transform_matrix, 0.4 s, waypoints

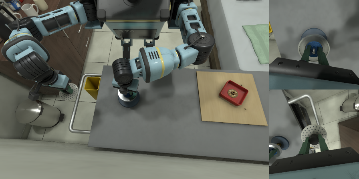R 547 -296 161, 0 0 -100, -12 -99 0, 29. L 514 -19 86, 0 0 -100, 21 98 0, 25. Base. Camera 763 59 709, -39 -6 -92, -5 100 -5
right matrix: 0.993 -0.122 -0.003 0.547 -0.122 -0.993 -0.001 -0.296 -0.002 0.002 -1.000 0.161; gripper: 0.029
left matrix: -0.978 0.208 -0.001 0.514 0.208 0.978 -0.001 -0.019 0.001 -0.001 -1.000 0.086; gripper: 0.025
base: 0.000 0.000 0.000

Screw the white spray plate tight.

right gripper: 0.000
left matrix: -0.978 0.208 -0.001 0.515 0.208 0.978 -0.002 -0.019 0.000 -0.002 -1.000 0.107
base: 0.000 0.000 -0.001
